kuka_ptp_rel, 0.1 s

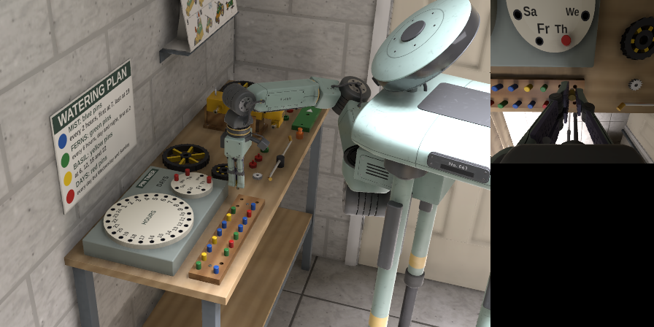R joints 62 105 -70 123 -67 98 -130, 596 17 87, 0 0 -100, 25 -97 0, 11. Torso joints 598. Base. Camera -244 1309 1045, 46 -73 -51, -84 -54 2

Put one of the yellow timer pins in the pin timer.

PTP_REL {A1 -3.44, A2 1.03, A3 -0.59, A4 -3.29, A5 0.12, A6 0.31, A7 0.31}
GRIP(0.4)
